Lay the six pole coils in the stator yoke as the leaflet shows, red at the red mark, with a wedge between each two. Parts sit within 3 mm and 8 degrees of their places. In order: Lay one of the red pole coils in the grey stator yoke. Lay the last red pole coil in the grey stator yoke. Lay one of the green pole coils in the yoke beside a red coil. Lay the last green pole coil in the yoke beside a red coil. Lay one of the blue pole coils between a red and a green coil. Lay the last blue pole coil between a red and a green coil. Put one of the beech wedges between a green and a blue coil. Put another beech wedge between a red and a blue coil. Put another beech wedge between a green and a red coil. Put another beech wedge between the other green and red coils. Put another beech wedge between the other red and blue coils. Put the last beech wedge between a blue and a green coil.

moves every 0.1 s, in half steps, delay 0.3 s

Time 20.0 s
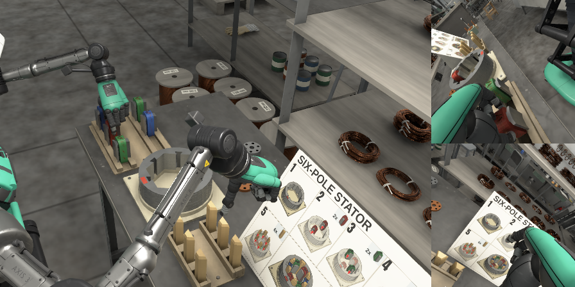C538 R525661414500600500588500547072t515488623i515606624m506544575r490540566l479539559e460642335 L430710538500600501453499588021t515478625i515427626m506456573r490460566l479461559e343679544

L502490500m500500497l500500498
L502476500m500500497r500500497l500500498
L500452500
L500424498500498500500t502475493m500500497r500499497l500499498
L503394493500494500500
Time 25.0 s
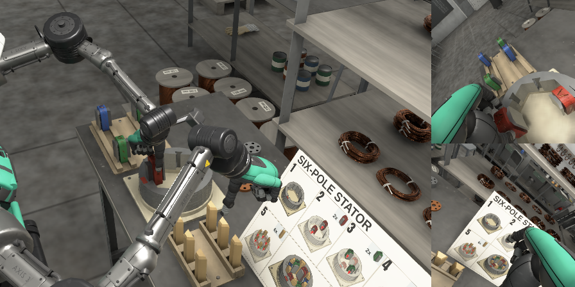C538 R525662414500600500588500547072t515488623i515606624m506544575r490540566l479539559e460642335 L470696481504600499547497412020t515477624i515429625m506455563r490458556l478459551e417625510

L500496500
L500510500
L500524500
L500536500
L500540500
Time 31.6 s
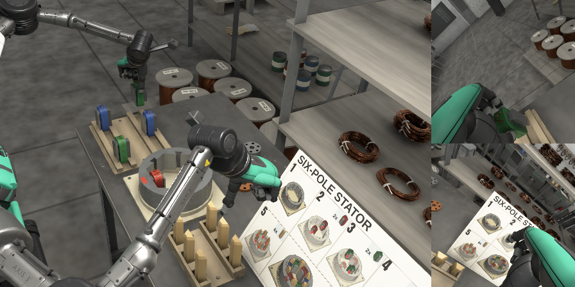C538 R525661415500600500588500547072t515488623i515606624m506544575r490540566l479539559e460642335 L448691569500600500543500410020t515478624i516429625m506456565r490459558l479459552e375625548

L550498372493580504500e518490490
L552496371493580504500e528490486
L553496367495582503500e533490483
L555494365495582503500e541492480
L555496367495582505500e546496477
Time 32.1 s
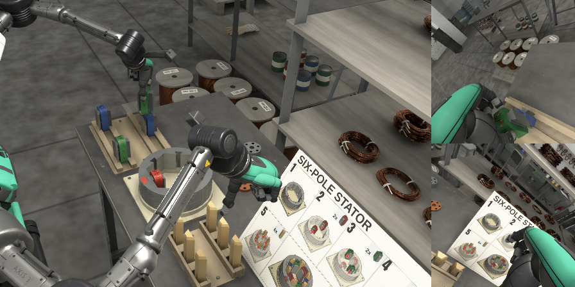C538 R525661414500600500588500547072t515488623i515606624m506544575r490540566l479539559e460642335 L458682541496600497485496401021t516478624i516429625m506455563r490458556l478458551e376619546

L553494367495580505500e551498471
L553496365497580505500e555498467
L553494365497580505500e561502459
L553494365497582505500e564508455
L546508381499572504500e561520457
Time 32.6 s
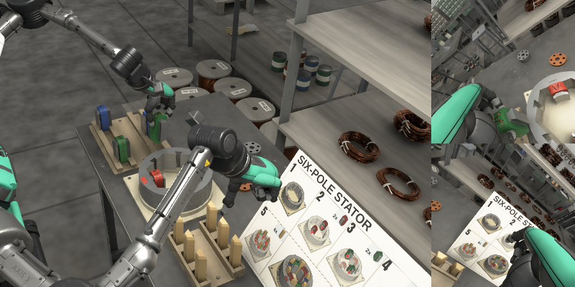C538 R525661414500600500588500547072t515488623i515606624m506544575r490540566l479539559e460642335 L471682507489599498424490436021t516478624i516429625m506455562r489458556l478458551e387618540

L535526408498558502500e552526463
L521540443498538502500e536526477
L510538478
L504526497
L500510502500500498500
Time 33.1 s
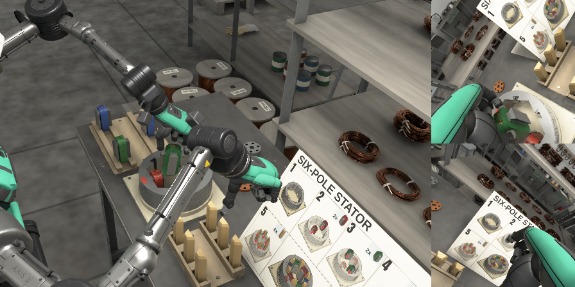C538 R525662414500600500588500547072t515488623i515606624m506544575r490540566l479539559e460642335 L483685476485599507401485495021t516478624i516429625m506455562r489458556l478458551e403620529

hold
hold
hold
L498500498504502501500
L495504497508504500500
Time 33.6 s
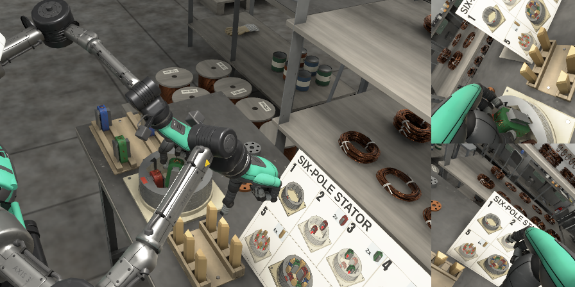C538 R525661414500600500588500547072t515488623i515606624m506544575r490540566l479539559e460642335 L484691473485599508401485503021t516478624i516429625m506455562r489458556l478458551e405624528

L497506496508504500500
L498506498
L502504498
L505500497
L507498495
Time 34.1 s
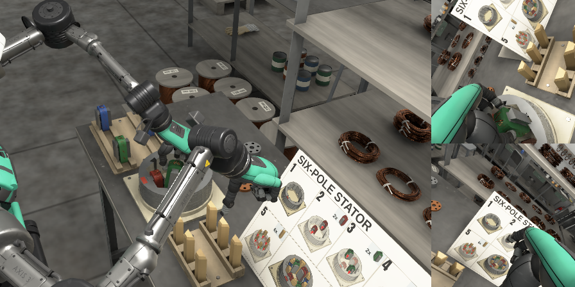C538 R525661414500600500588500547072t515488623i515606624m506544575r490540566l479539559e460642335 L484693473485598513401484505021t516478624i516429625m506455562r489458556l478458551e406624527

L505498497500500498500
L498498500496500491500
L489500504493500483500
L483504507489500478500
L483506505489500478500
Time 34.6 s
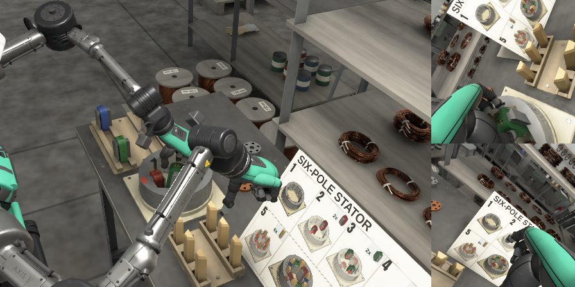C538 R525661414500600500588500547072t515488623i515606624m506544575r490540566l479539559e460642335 L485694472485598513401484505021t516478624i516429625m506455562r489458556l478458551e407625526

L488502502
hold
hold
hold
hold
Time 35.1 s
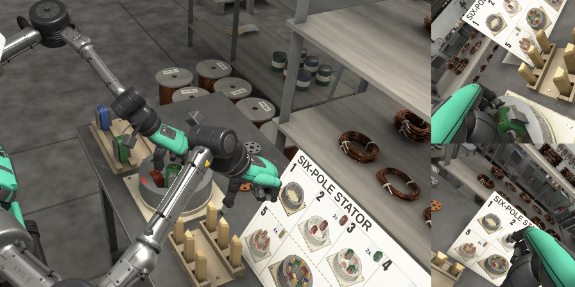C538 R525661415500600500588500548072t515488623i515606624m506544575r490540566l479539559e460642335 L482696474500600506400500505021t516478624i516429625m506455562r489458556l478458551e401626533

hold
hold
L498494500
hold
hold
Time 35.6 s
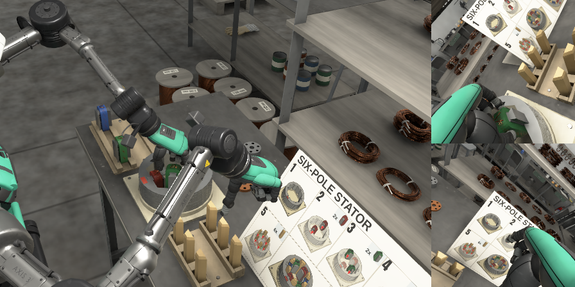C538 R525661414500600500588500547072t515488623i515606624m506544575r490540566l479539559e460642335 L482696473500600506400500505021t516478624i516429625m506455562r489458556l478458551e401626533

hold
L498508498
L498522498e504510499
L498534498e507512496
L500538500e506516499
L500538500e509518496
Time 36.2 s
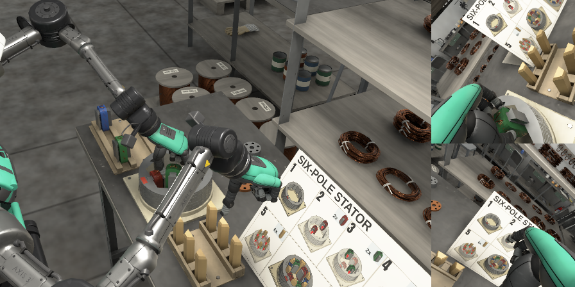C538 R525661414500600500588500547072t515488623i515606624m506544575r490540566l479539559e460642335 L482697473500600506400500505021t516478624i516429625m506455562r489458556l478458551e401627533

L498528500e502514502
L496518501500500498500e500510502
L498508498e502508500
L498504498e500500500
hold
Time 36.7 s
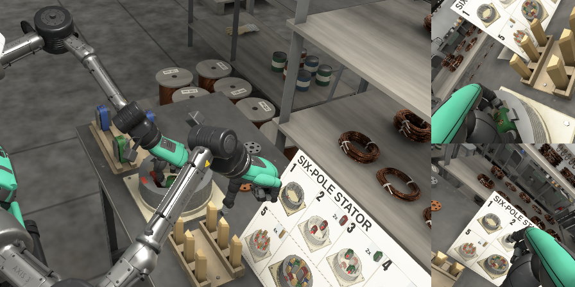C538 R525662414500600500588501547072t515488623i515606624m506544575r490540566l479539559e460642335 L482707473500600506400499505021t516478624i516429625m506455562r489458556l478458551e403631532

hold
hold
L498498500t501482496i502519495
Lt500494499i500507499
Lt500501500i500499500
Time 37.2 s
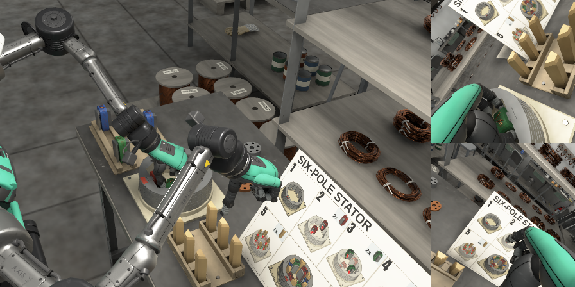C538 R525661414500600500588500547072t515488623i515606624m506544575r490540566l479539559e460642335 L482709473501600505400500505021t516478624i516429625m506455562r489458556l478458551e403632532

L498494500t500501500i500499500
L500474500498500500500t500502500i500498500
L497448505494502501500t500502500i500498500
L482428522492512502500t500506500i500495500m500501502r500501501l500501501
L462426544492528502500t499506500m500501505r501503503
L437448572494546501500t499504500m500501506r500502506l501502505e397486565
L416478592498560502500m500500506l501501504
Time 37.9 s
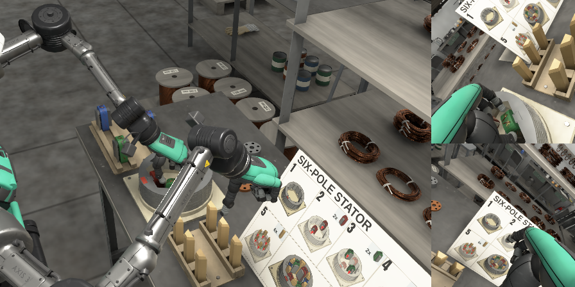C538 R525661414500600500588500548072t515488623i515606624m506544575r490540566l479539559e460642335 L482702474500600503400500507026t516481624i516425626m506455562r489458556l478458551e401630534

L406496602500566502500i499499500m500500506r500500503
L406498602498566502500m500501505r500499504l501501503
L406498600498566502500
L405500598498568502500l501501503
L415510588498562502500m500500501r500500502l500500502e424526509
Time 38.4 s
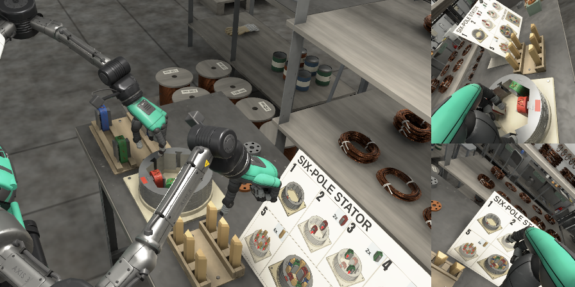C538 R525661414500600500588500548072t515488623i515606624m506544575r490540566l479539559e460642335 L463693494500600501413500550032t516486624i515421626m506456572r490460562l478460555e375629549

L429520575498552502500
L453528550500534502500
L474534525500518502500
L490536510500508502500
L495538503
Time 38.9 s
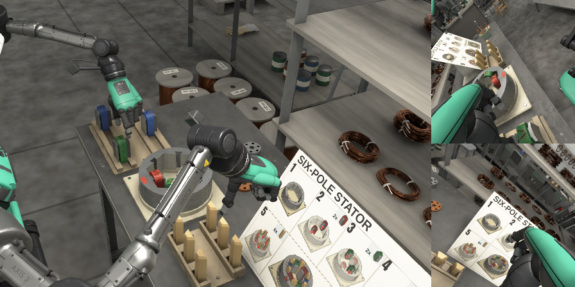C538 R525661414500600500588500548072t515488623i515606624m506544575r490540566l479539559e460642335 L443695516501600500448500586032t516486624i515421626m506457574r490459566l479461559e352638554

L498542500
L500546498
L502540498
L500530500
L498516500
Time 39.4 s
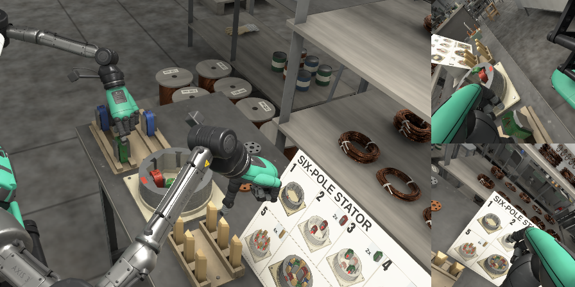C538 R525661414500600500588500547072t515488623i515606624m506544575r490540566l479539559e460642335 L441705518500600500453500588032t516486624i515421626m506457574r490459566l479461559e351642554

hold
hold
L500498500
hold
hold
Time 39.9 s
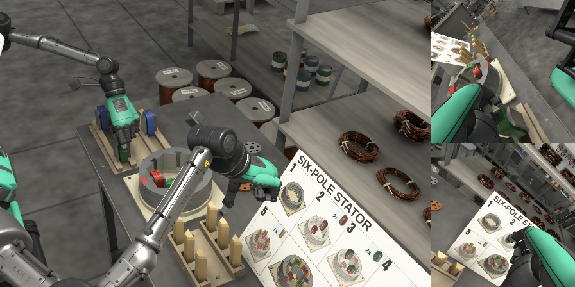C538 R525661414500600500588500547072t515488623i515606624m506544575r490540566l479539559e460642335 L441710518500600500453500588032t516486624i515421626m506457574r490459566l479461559e352644554

hold
L502500500
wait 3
Lt499495500i500505500
Lt499489500i500511500
Lt499488500i500512500
Lt501497499i501504499
Lt501489497i502510497m500500498r500500498l500499499
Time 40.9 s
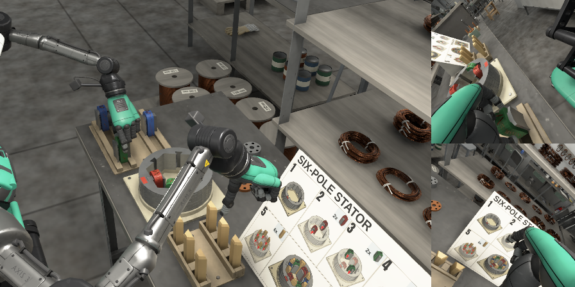C538 R525661414500600500588500547072t515488623i515606624m506544575r490540566l479539559e460642335 L441710518500600500453500588031t515485624i515422626m506457574r490459566l479461559e352644554

Lt502480495i503519494m500500497r500500497l501500497
L500498500t502476494i503523493m500500497l501500497
Lm500500497r500500497l501499497
L500494500t502475493i503524493m500500497r500500497l501500497
L500490498m500500497l500500498
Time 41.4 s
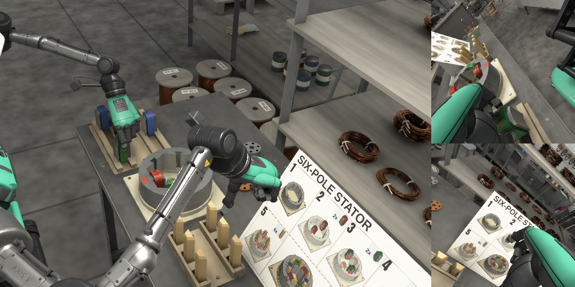C538 R525661414500600500588500547072t515488623i515606624m506544575r490540566l479539559e460642335 L441710518500600500453500588021t515479624i516430625m506457572r490459564l479461557e352644554

L500476498m500500497r500500497l500500498
L500452498
L502424498500498500500m500500497r500499497l500499498e492474500
L505390495500496500500e494466499
L522382487498484498500m500500497r500499498e506470499
